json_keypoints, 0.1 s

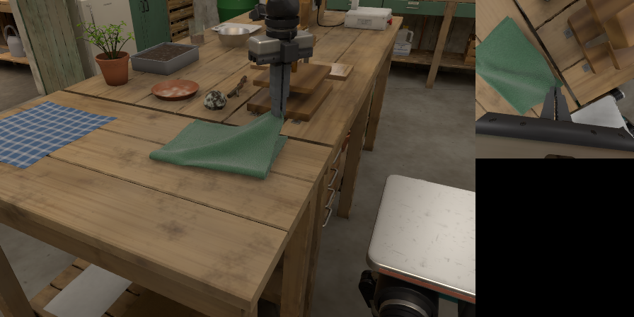R 528 38 933, 0 0 -100, -64 -77 0, 4. Camera 265 761 1280, 39 -76 -53, -90 -44 -2
{"arm": {"points": [528.8, 37.6, 1052.6, 536.0, 46.8, 932.6, 520.8, 28.6, 932.6]}}

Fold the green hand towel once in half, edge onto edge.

{"arm": {"points": [524.5, 32.6, 1028.8, 531.7, 41.7, 908.8, 516.6, 23.7, 908.8]}}
